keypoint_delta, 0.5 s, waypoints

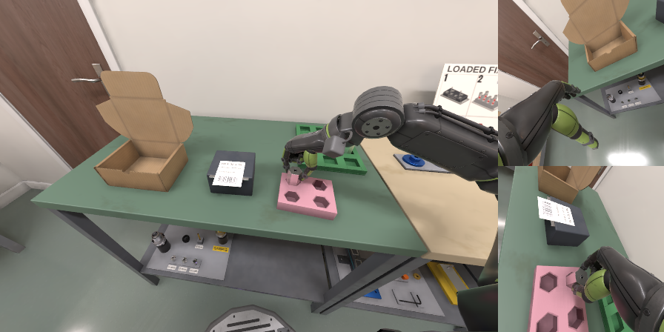R 125 310 325, 0 100 0, -72 0 70, 15, tips 15 26 124, 15 67 125, 7 45 63, -10 42 56, -22 42 51. L -454 229 116, 0 100 0, 13 0 -99, 96, tips 15 12 123, 21 -106 124, 4 -106 125, -13 -107 122, -28 -104 102. Base. Head -8 41. Camera 1233, 0 66 75, 100 0 0

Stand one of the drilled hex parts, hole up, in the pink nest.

R500511500490501510511501490t503528490i505471488r500500500l500500500 L500500500 B500500500
